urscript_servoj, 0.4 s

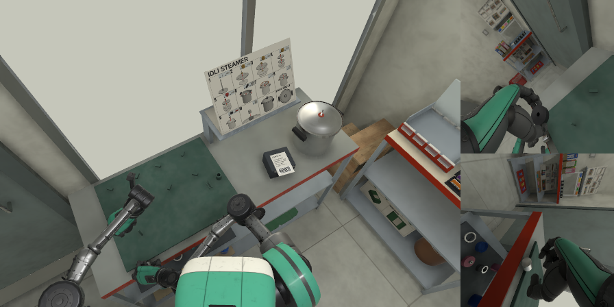R joints 81 6 -106 111 7 -71 26, 399 174 34, 76 -11 -65, 14 99 0, 20, tips 16 22 106, 17 72 107, 6 43 74, -10 40 66, -22 39 60. L joints 121 30 -105 96 87 -115 140, 503 166 213, -1 0 -100, -15 -99 0, 36, tips 15 -20 124, 24 -71 125, 7 -71 126, -10 -42 57, -22 -42 51. Torso joints 231. Base. Camera 5 25 1252, 46 -28 -84, -52 -85 0
servoj([1.4168, 0.1027, -1.8432, 1.9433, 0.1304, -1.2340, 0.4613]) # right
rq_move(201) # right
set_thumb([0.016, 0.022, 0.106]) # right
set_index([0.017, 0.072, 0.107]) # right
set_middle([0.006, 0.043, 0.074]) # right
set_ring([-0.010, 0.040, 0.066]) # right
set_little([-0.022, 0.039, 0.060]) # right
servoj([2.1086, 0.5239, -1.8257, 1.6774, 1.5106, -2.0137, 2.4422]) # left
rq_move(160) # left
set_thumb([0.015, -0.020, 0.124]) # left
set_index([0.024, -0.071, 0.125]) # left
set_middle([0.007, -0.071, 0.126]) # left
set_ring([-0.010, -0.042, 0.057]) # left
set_little([-0.022, -0.042, 0.051]) # left
set_torso([0.231])
set_base([0.000, 0.000, 0.0000])

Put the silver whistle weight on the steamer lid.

servoj([1.3866, 0.0954, -1.8908, 1.8736, 0.0701, -1.1875, 0.4987]) # right
rq_move(199) # right
rq_move(201) # left
set_thumb([0.017, -0.028, 0.123]) # left
set_index([0.024, -0.067, 0.124]) # left
set_middle([0.007, -0.068, 0.125]) # left
